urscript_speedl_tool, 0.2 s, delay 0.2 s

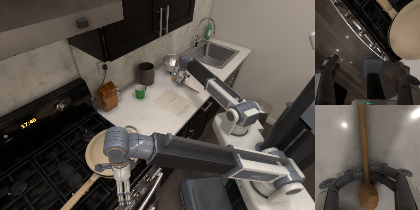R 232 949 1267, 0 100 -1, -69 0 -72, 6, tips 0 -14 129, 12 9 130, -12 9 130. L -103 647 269, 0 100 0, -11 0 99, 126, tips 0 75 145, 12 -74 147, -12 -74 147. Camera 952, 2 69 72, 100 -2 0

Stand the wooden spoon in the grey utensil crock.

speedl(in_tool([-0.029, 0.098, -0.140, 0.03, -0.29, 0.03]), a=5) # right
rq_move(255) # right
set_thumb([0.000, 0.000, 0.000]) # right
set_index([0.000, 0.000, 0.000]) # right
set_middle([0.000, 0.000, 0.000]) # right
speedl(in_tool([0.000, 0.000, 0.000, 0.00, 0.00, 0.00]), a=5) # left
rq_move(0) # left
set_thumb([0.000, 0.000, 0.000]) # left
set_index([0.000, 0.000, 0.000]) # left
set_middle([0.000, 0.000, 0.000]) # left
